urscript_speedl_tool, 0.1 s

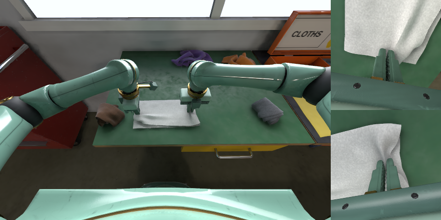R 114 461 299, 0 100 1, 100 0 2, 5. L -124 447 282, 0 100 0, 5 0 -100, 3. Base. Head 0 57. Camera 1279, 0 84 54, 100 0 0

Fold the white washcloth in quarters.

speedl(in_tool([0.000, 0.000, 0.000, 0.00, 0.00, 0.00]), a=5) # right
rq_move(245) # right
speedl(in_tool([0.004, -0.001, 0.039, 0.00, 0.00, 0.00]), a=5) # left
rq_move(240) # left
set_base([0.000, 0.000, 0.00])
set_head([0.00, 0.00])
